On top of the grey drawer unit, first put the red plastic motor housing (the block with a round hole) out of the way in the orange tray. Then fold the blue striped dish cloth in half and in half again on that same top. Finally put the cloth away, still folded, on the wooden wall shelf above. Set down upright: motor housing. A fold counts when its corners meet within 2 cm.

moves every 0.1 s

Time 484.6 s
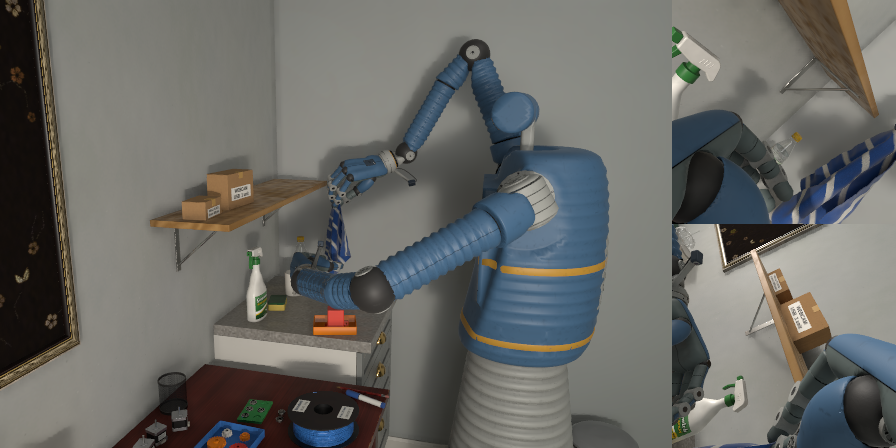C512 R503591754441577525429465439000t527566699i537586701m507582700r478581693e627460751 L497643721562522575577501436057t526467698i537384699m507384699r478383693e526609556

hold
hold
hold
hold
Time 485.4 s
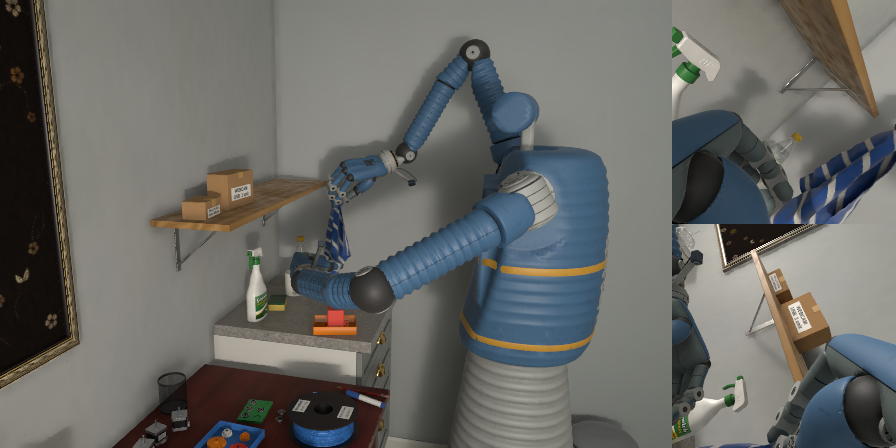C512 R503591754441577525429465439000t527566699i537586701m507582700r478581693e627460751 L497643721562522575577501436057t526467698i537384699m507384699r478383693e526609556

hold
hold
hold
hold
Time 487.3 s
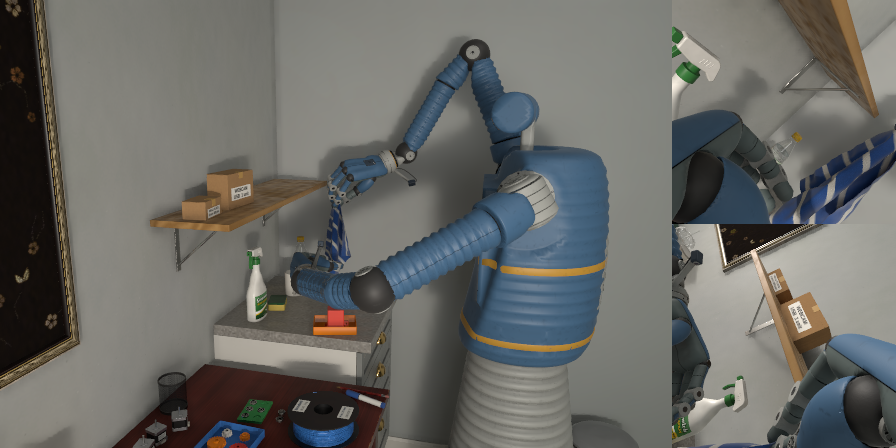C512 R503591754441577525429465439000t527566699i537587701m507582700r478581693e627460751 L497643721562522575577501436057t526467698i537384699m507384699r478383693e526609556

hold
hold
hold
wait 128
L503497501500499500500t500492500i500508500m500508500r500508500
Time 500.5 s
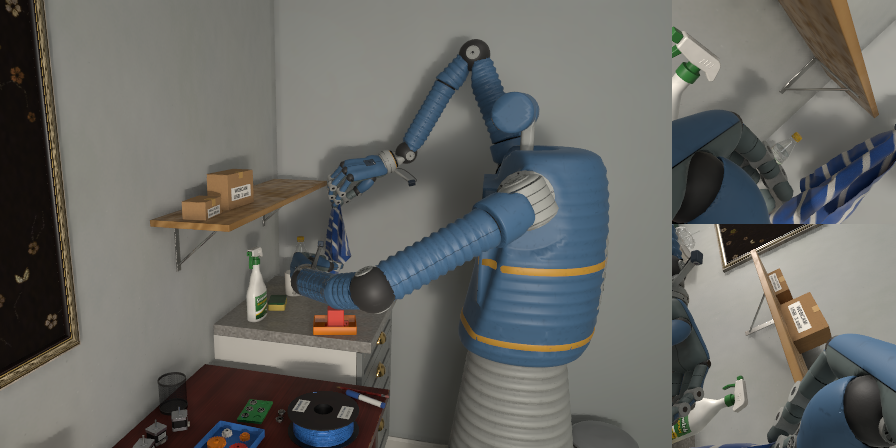C512 R503591754441577525429465439000t527566699i537587701m507581700r478581693e627460751 L497643721562522575577501436057t526467698i537384699m507384699r478383693e526609556

L505495502500498500500t500488500i500511500m500512500r500512500
L507491503500497500500t500499500i500502500m500501500r500505500
L509488505500496500500t501494499i500503500m500501500r500505500
L510487506500495501500t500498500i500503500m500504500
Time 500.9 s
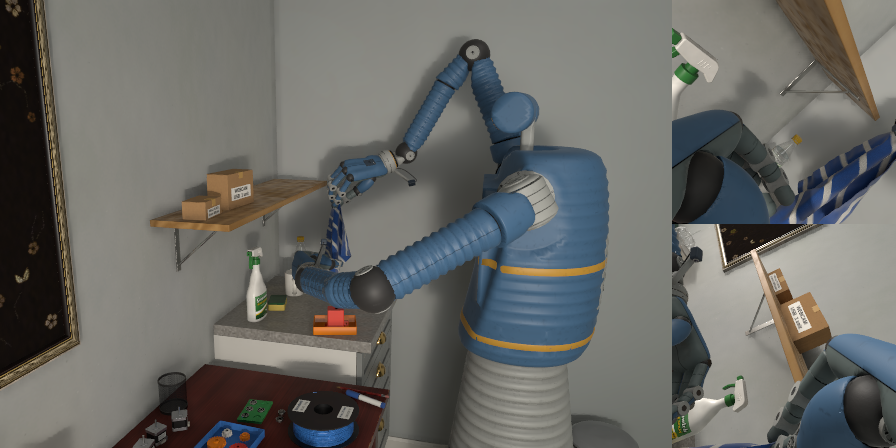C512 R503591754441577525429465439000t527566699i537587701m507581700r478581693e627460751 L498641723560522577579501438043t526459698i537391700m507390700r478392694e526608555

L512487508500494501500m500505500
L513488508500493500500t500501500i500501500m500501500
L513488509500493500500t501491498i500505499m500502499
L513489510500494500500t500498500i500501500m500501500
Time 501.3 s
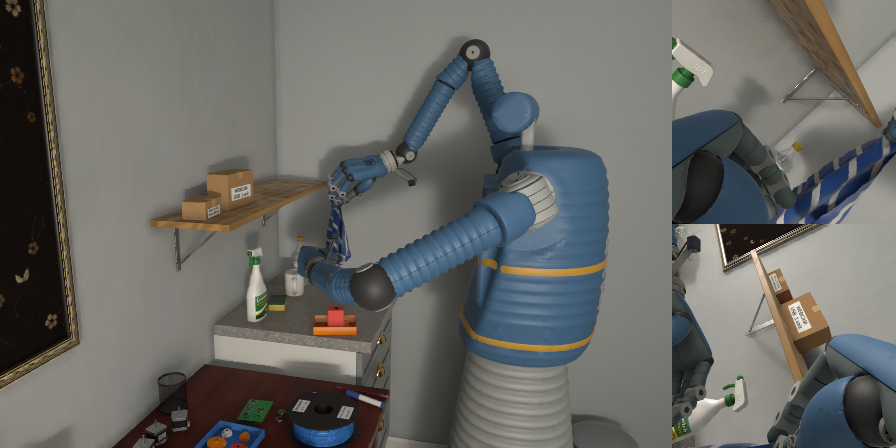C512 R503591754441577525429465439000t527566699i537587701m507581700r478581693e627460751 L502638726553522582584501445034t527455697i537396699m507395699r478395693e526606552

L513489511500494500500t500496500i500502500m500502500
L513492511500495500500t499503501i500499500
L513492511501494500500i500499500
L512494511500494500500
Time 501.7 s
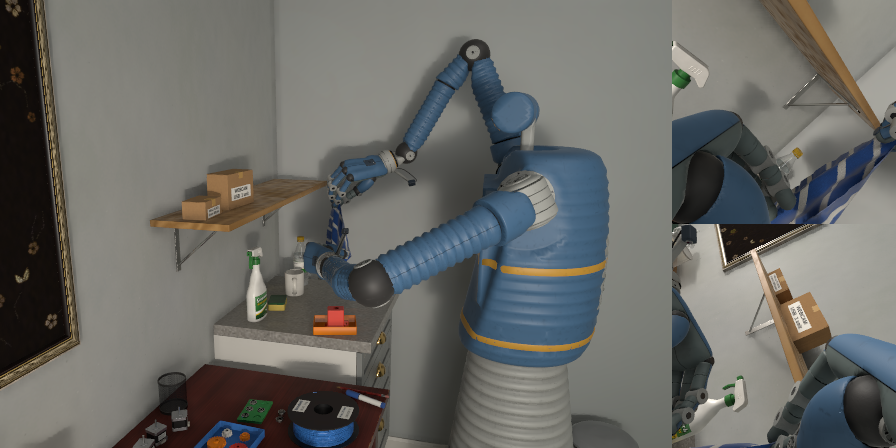C512 R503591754441577525429465439000t527566699i537587701m507581700r478581693e627460751 L505635730547522586588501452031t527454698i537397699m507397699r478396693e525604553

L511496511500494500500
L510497511
L510500512
L509501513
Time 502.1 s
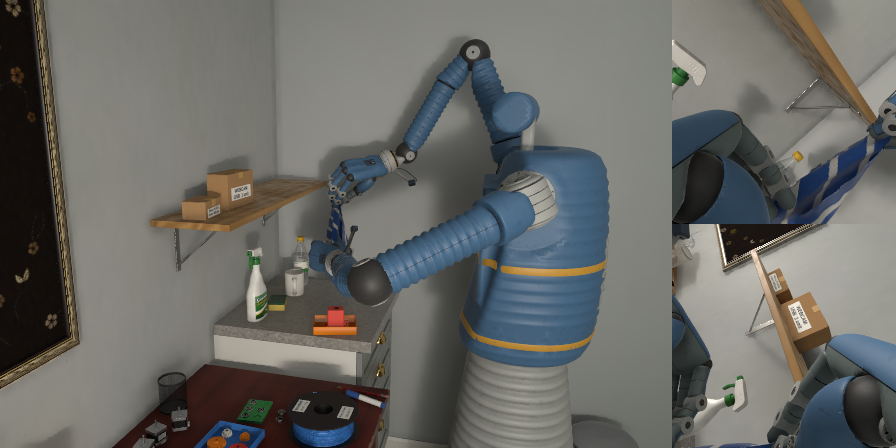C512 R503591754441577525429465439000t527566699i537587701m507581700r478581693e627460751 L508634734542522588590501457032t526454698i537396699m507397699r478396693e524604555

L508502514
L508502514
L509502514
R501498499 L509501513
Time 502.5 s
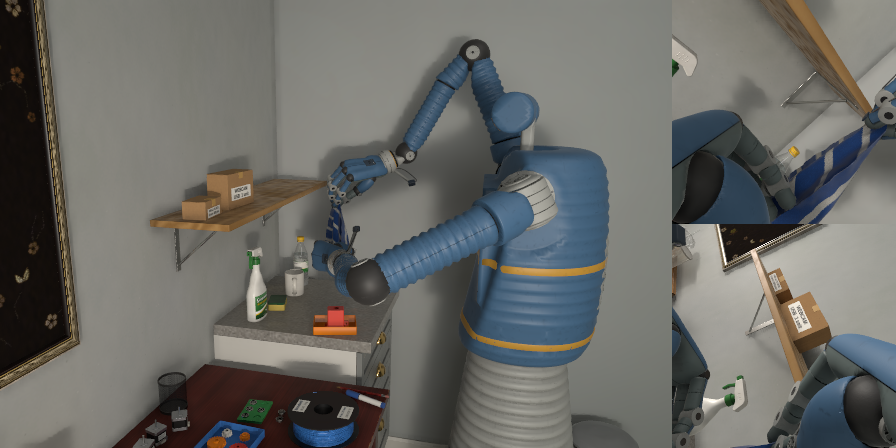C512 R503591754441577525429465439000t527566699i537587701m507581700r478581693e627460751 L511636739542522588590501456032t526454698i537396699m507397699r478396693e523606560

L510501513
L509501511
L508501510
L506500508
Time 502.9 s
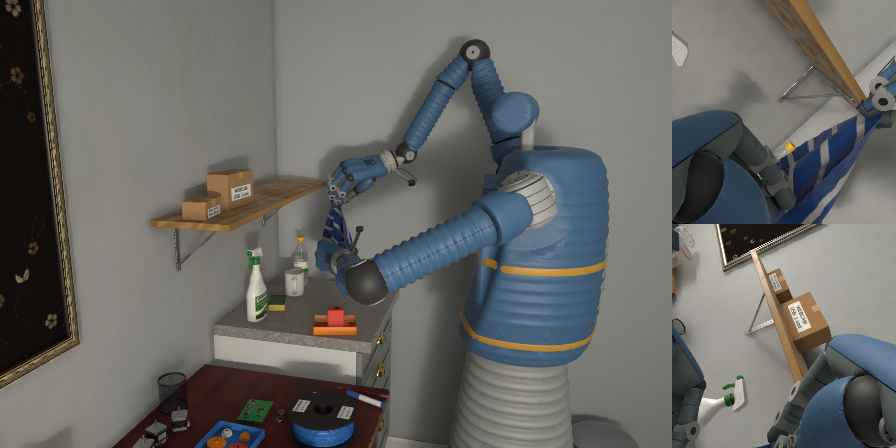C512 R503591754441577525429465439000t527566699i537587701m507581700r478581693e627460751 L513637744542522588590501456032t526454698i537396699m507397699r478396693e523607564

L505499505
L503499502
hold
hold
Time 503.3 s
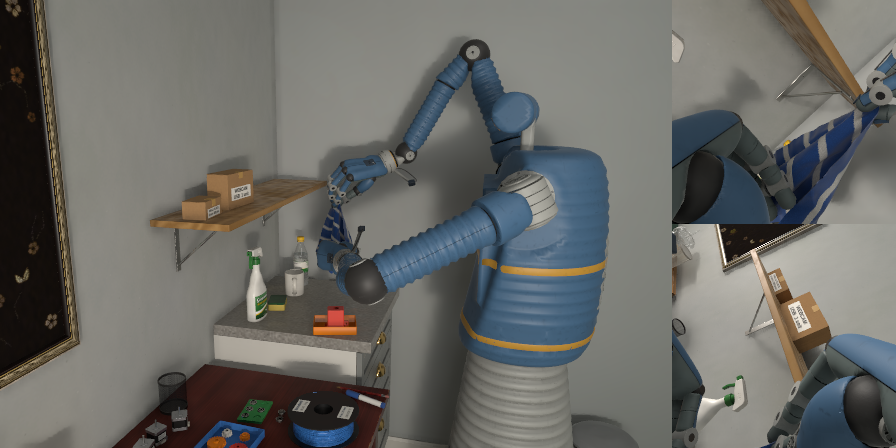C512 R503591754441577525429465439000t527566699i537587701m507581700r478581693e627460751 L514637745542522588590501456032t526454698i537396699m507397699r478396693e523607566

hold
hold
hold
hold
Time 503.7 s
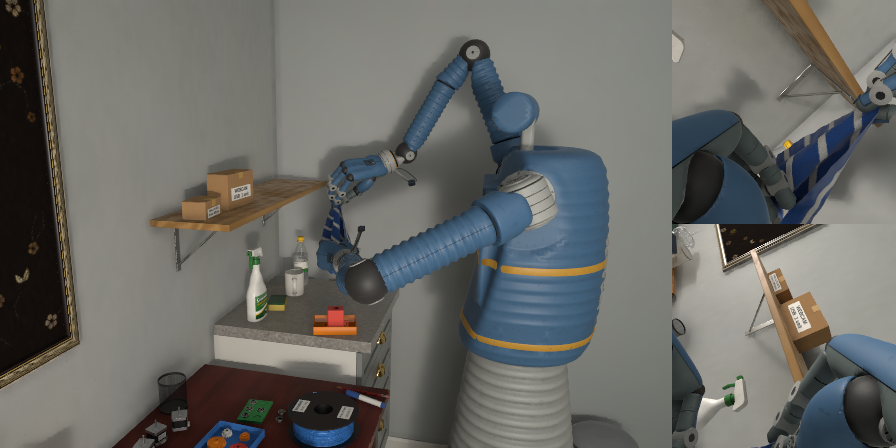C512 R503591754441577525429465439000t527566699i537587701m507581700r478581693e627460751 L514637745542522588590501456032t526454698i537396699m507397699r478396693e523607566

hold
hold
hold
hold
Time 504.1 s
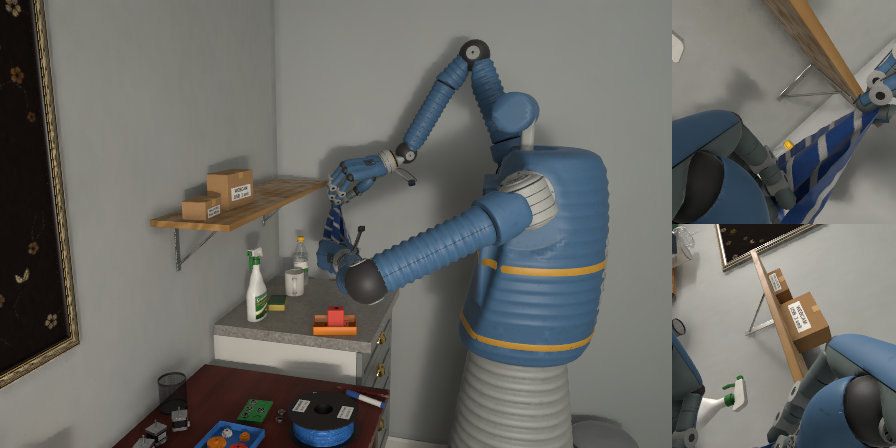C512 R503591754441577525429465439000t527566699i537587701m507581700r478581693e627460751 L514637745542522588590501456032t526454698i537396699m507397699r478396693e523607566

hold
hold
hold
hold
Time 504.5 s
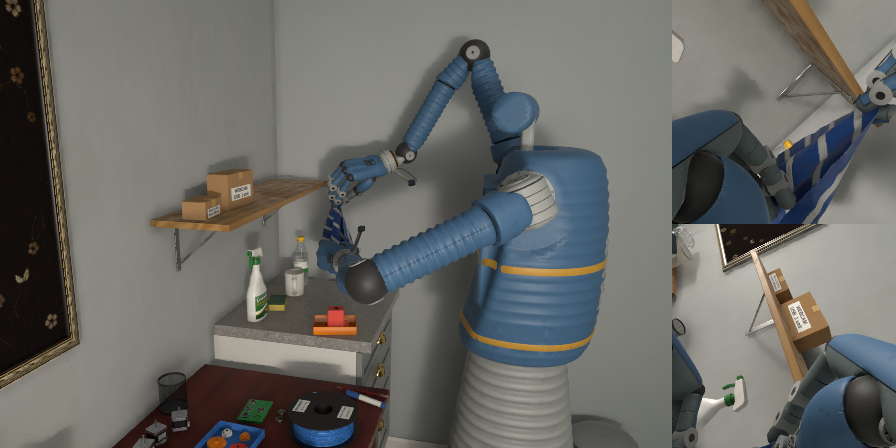C512 R503591754441577525429465439000t527566699i537587701m507581700r478581693e627460751 L514637745542522588590501456032t526454698i537396699m507397699r478396693e523607566

hold
hold
hold
hold
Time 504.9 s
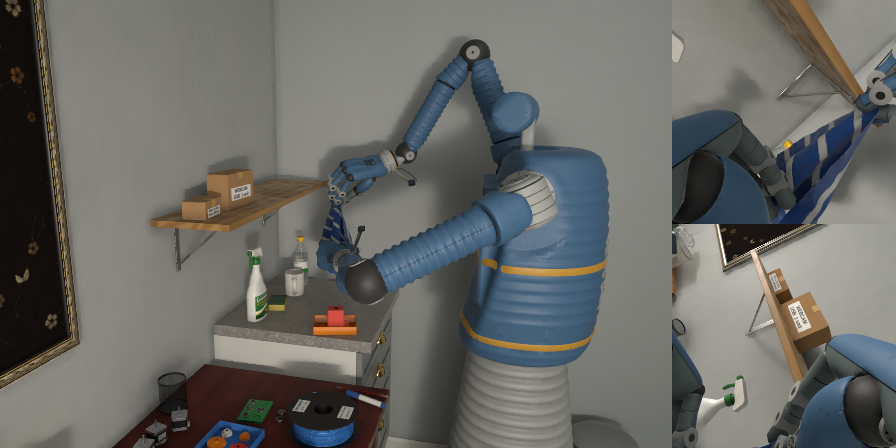C512 R503591754441577525429465439000t527566699i537587701m507581700r478581693e627460751 L514637745542522588590501456032t526454698i537396699m507397699r478396693e523607566

hold
hold
hold
hold
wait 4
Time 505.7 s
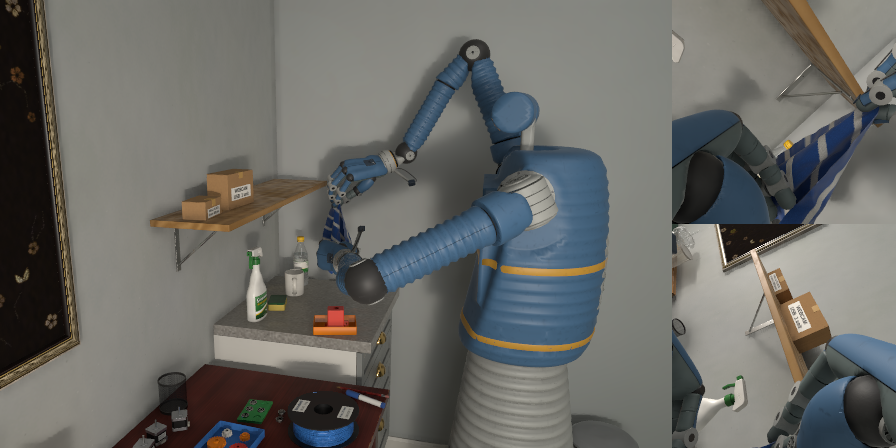C512 R503591754441577525429465439000t527566699i537587701m507581700r478581693e627460751 L514637745542522588590501456032t526454698i537396699m507397699r478396693e523607566

hold
hold
hold
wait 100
R501499500500500501500
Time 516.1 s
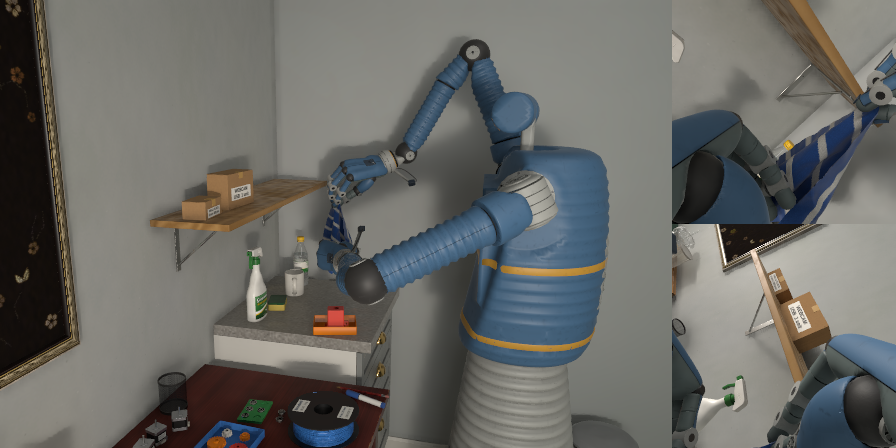C512 R503591754441577525429465439000t527566699i537587701m507581700r478581693e627460751 L514637745542522588590501456032t526454698i537396699m507397699r478396693e523607566

R501499501500501502500
R502499503500501503500
R502498505500502504500
R502498506500502505500
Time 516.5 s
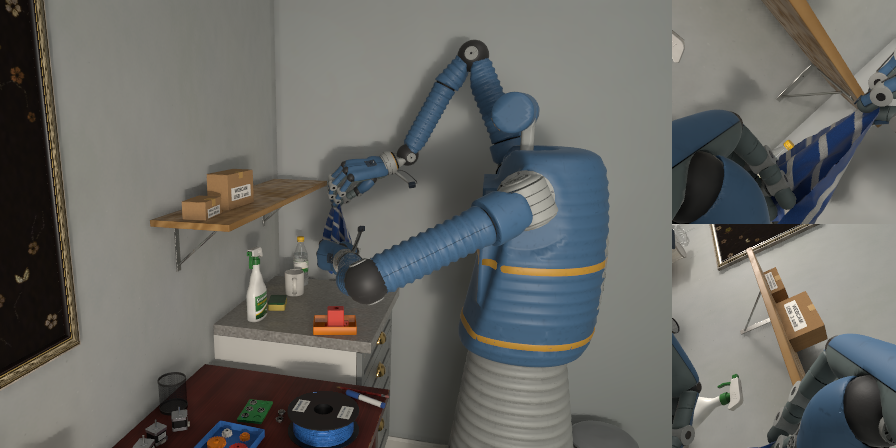C512 R503591756439574526429463440000t527566699i537587701m507581700r478581693e626460751 L514637745542522588590501456032t526454698i537396699m507397699r478396693e523607566

R501499507500502506500
R501500508501502507500
R501500509501502507500
R501500509501503507500
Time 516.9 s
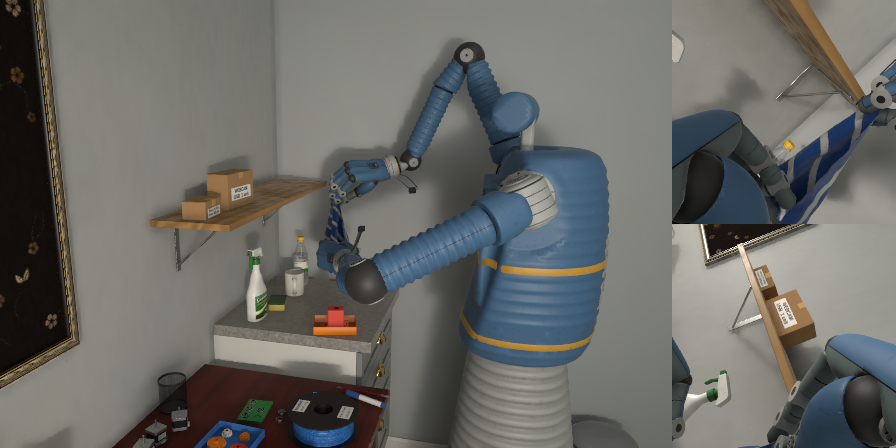C512 R503591759433569528431457442000t527566699i537587701m507581700r478581693e622462753 L514637745542522588590501456032t526454698i537396699m507397699r478396693e523607566

R501500508501503506500
R502500507501503506500
R502499507501502506500
R502500507500502506500
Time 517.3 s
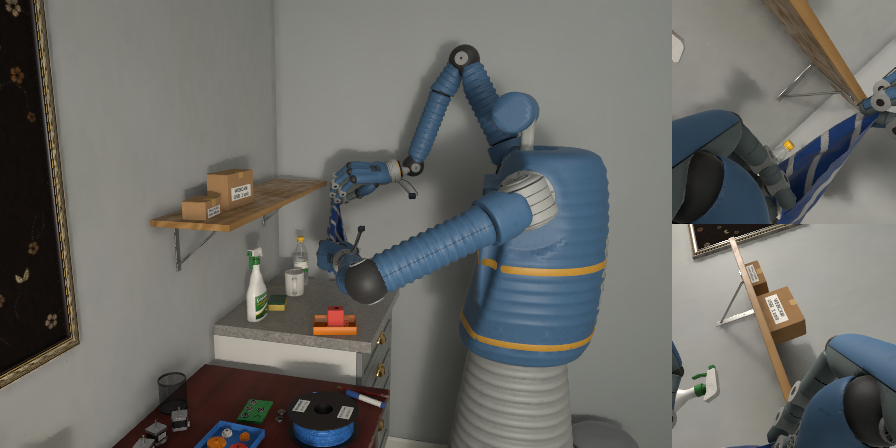C512 R503591762429564530433452443000t527566699i537587701m507581700r478581693e619464754 L514637745542522588590501456032t526454698i537396699m507397699r478396693e523607566

R501499508500502506500
R501500509500503506500
R501500508501503507500
R501500508501503507500 L501498499
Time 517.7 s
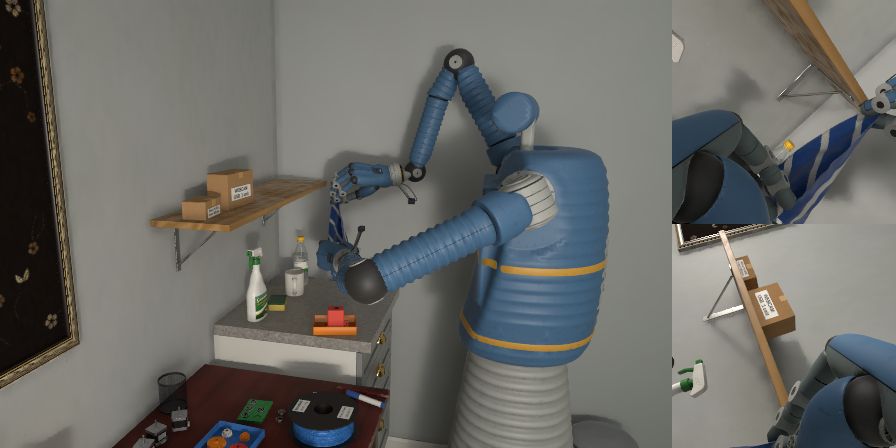C512 R503591765425558532435447445000t527566699i537587701m507581700r478581693e615467758 L514637745542523588590501457032t526454698i537396699m507397699r478396693e523607566

R501500508501503507500
R501500508500502506500
R502500508500502506500
R502500507500502506500
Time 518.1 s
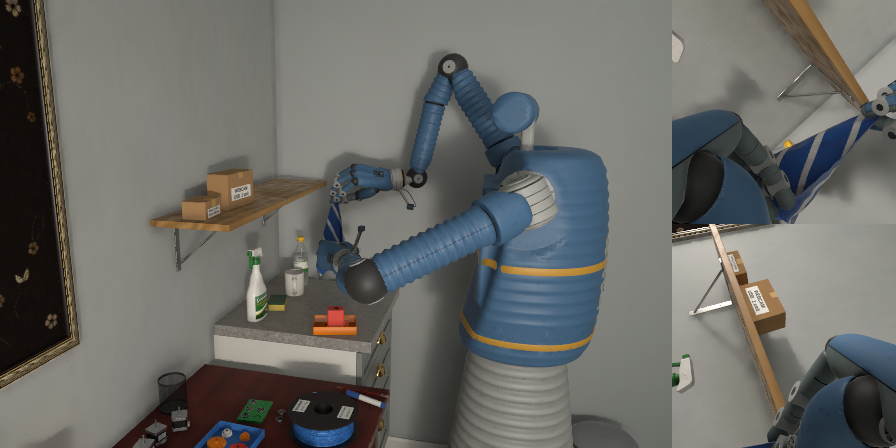C512 R503591769422552534438442447000t527566699i537587701m507581700r478581693e611470762 L514637745542523588590501457032t526454698i537396699m507397699r478396693e523607566

R502500506501502505500
R501500504501502504500
R501499503501502503500
hold
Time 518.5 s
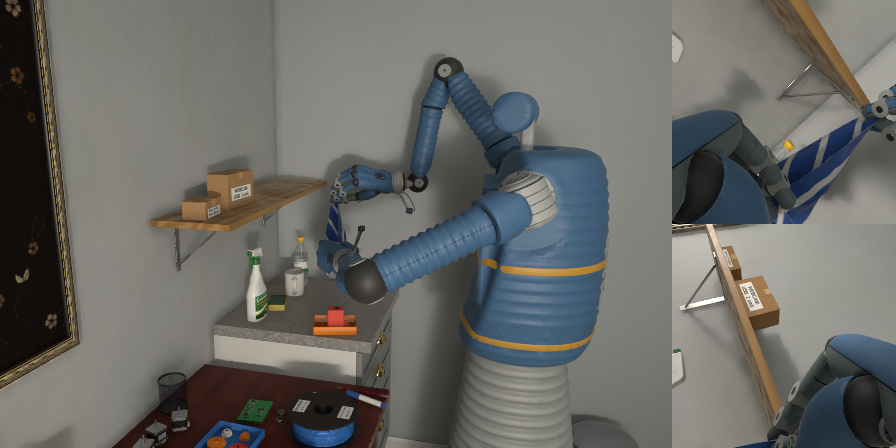C512 R503591771420548537439440448000t527566699i537587701m507581700r478581693e608473765 L514637745542523588590501456032t526454698i537396699m507397699r478396693e523607566

hold
hold
hold
hold
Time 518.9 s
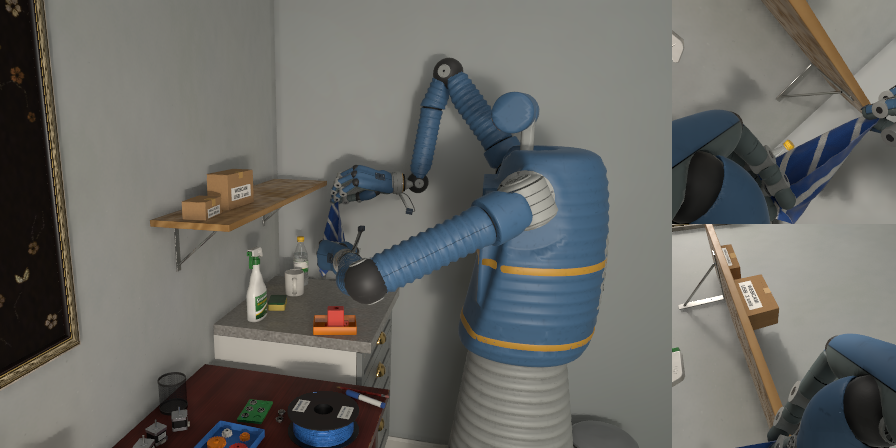C512 R503591771420548537439440448000t527566699i537587701m507581700r478581693e607474766 L514637745542522588590501456032t526454698i537396699m507397699r478396693e523607566

R500498498
hold
hold
hold
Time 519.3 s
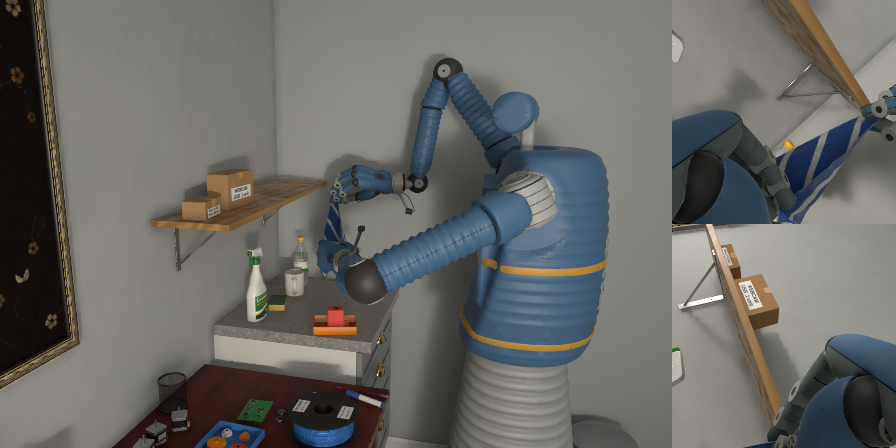C512 R503591771421548537439440448000t527566699i537587701m507581700r478581693e607474765 L514637745542522588590501456032t526454698i537396699m507397699r478396693e523607566

hold
hold
hold
hold
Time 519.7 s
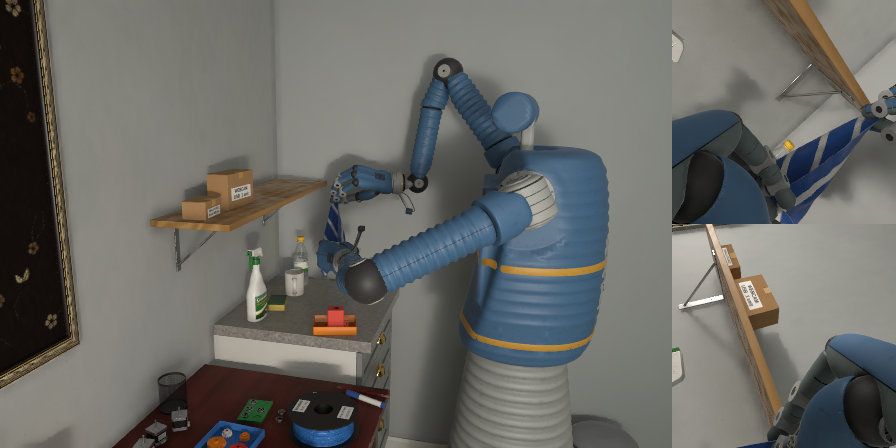C512 R503591771420548537439440448000t527566699i537587701m507581700r478581693e607474765 L514637745542522588590501456032t526454698i537396699m507397699r478396693e523607566

hold
hold
hold
hold
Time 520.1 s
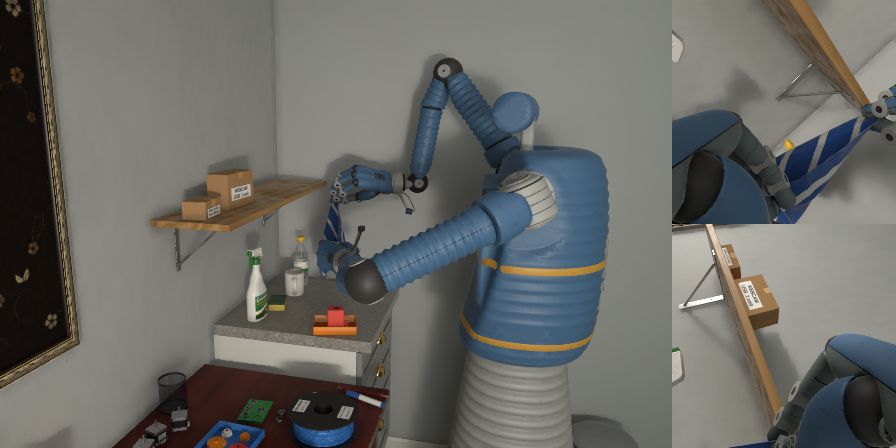C512 R503591771420548537439440448000t527566699i537587701m507581700r478581693e607474765 L514637745542522588590501456032t526454698i537396699m507397699r478396693e523607566

hold
hold
hold
hold
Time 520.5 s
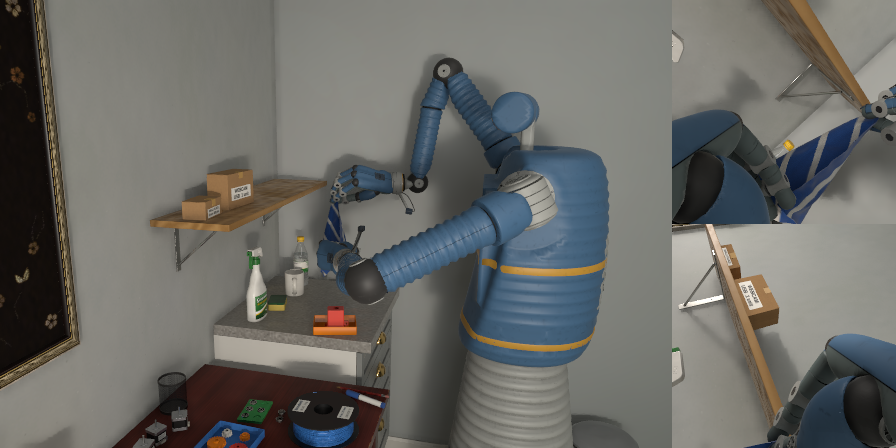C512 R503591771420548537439440448000t527566699i537587701m507581700r478581693e607474765 L514637745542522588590501456032t526454698i537396699m507397699r478396693e523607566

hold
hold
hold
hold
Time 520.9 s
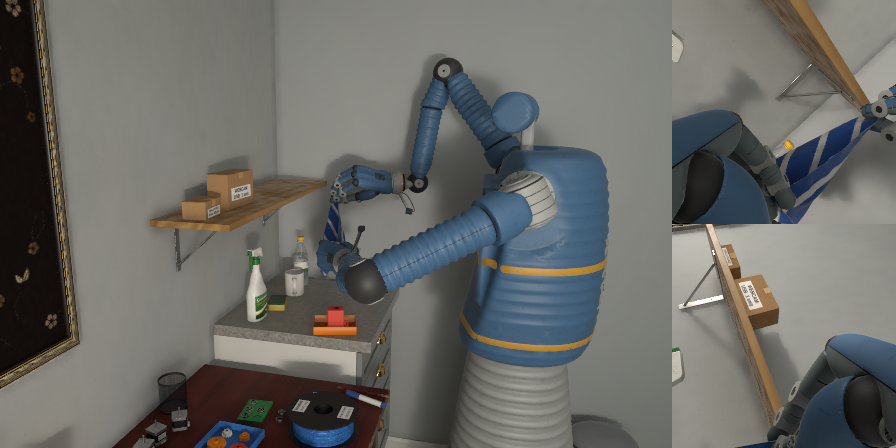C512 R503591771420548537439440448000t527566699i537587701m507581700r478581693e607474765 L514637745542522588590501456032t526454698i537396699m507397699r478396693e523607566

hold
hold
hold
hold
hold
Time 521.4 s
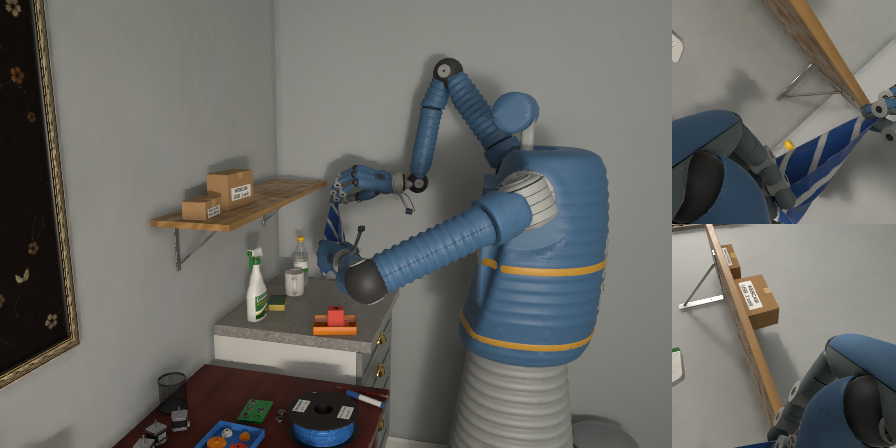C512 R503591771420548537439440448000t527566699i537587701m507581700r478581693e607474765 L514637745542522588590501456032t526454698i537396699m507397699r478396693e523607566

hold
hold
hold
hold
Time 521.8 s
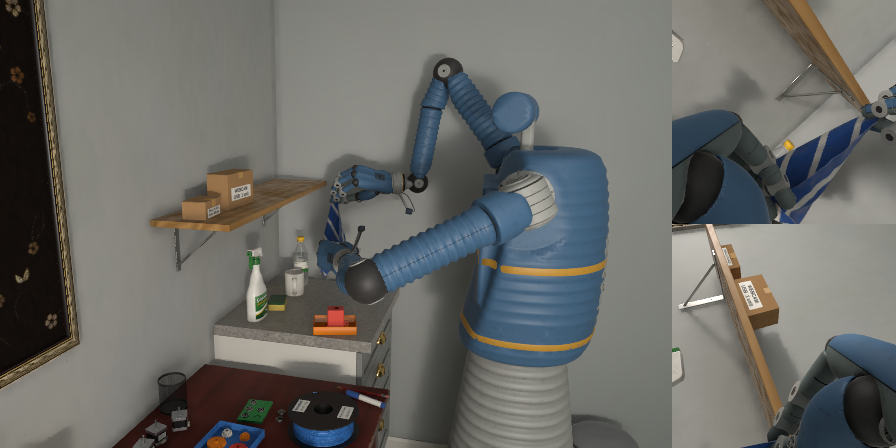C512 R503591771420548537439440448000t527566699i537587701m507581700r478581693e607474765 L514637745542522588590501456032t526454698i537396699m507397699r478396693e523607566

hold
hold
hold
hold
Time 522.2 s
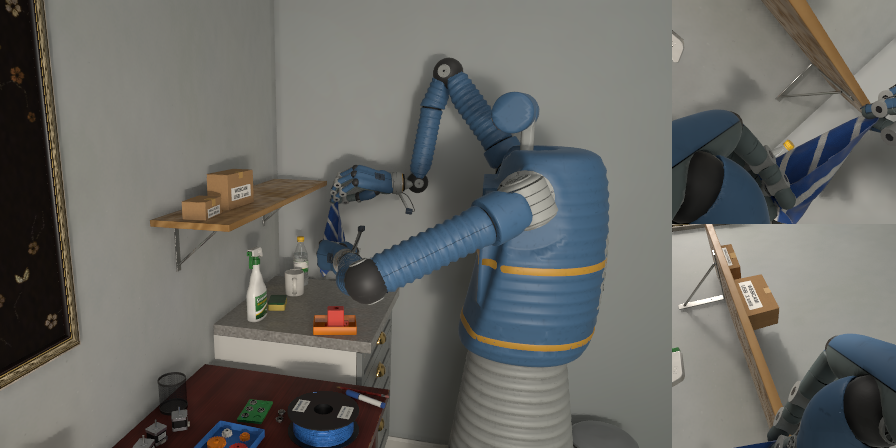C512 R503591771420548537439440448000t527566699i537587701m507581700r478581693e607474765 L514637745542522588590501456032t526454698i537396699m507397699r478396693e523607566

hold
hold
hold
hold
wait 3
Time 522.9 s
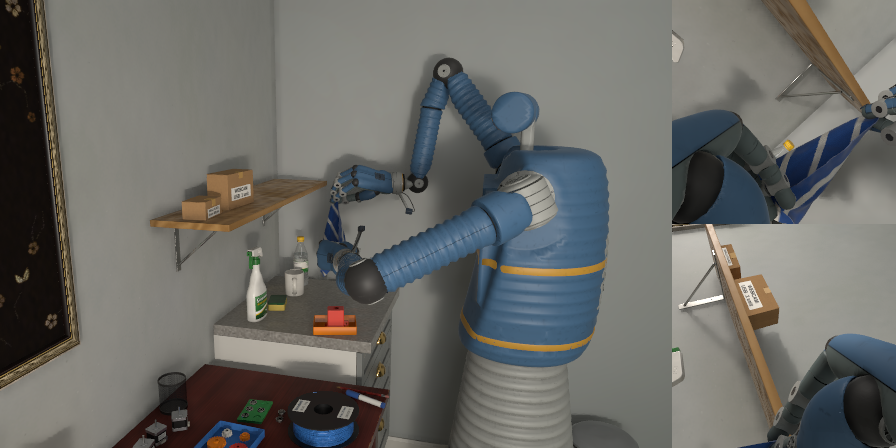C512 R503591771420548537439440448000t527566699i537587701m507581700r478581693e607474765 L514637745542522588590501456032t526454698i537396699m507397699r478396693e523607566

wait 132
L499498499501501500500
L497498500501502500500
L493497501500503500500
L489496502500504500500
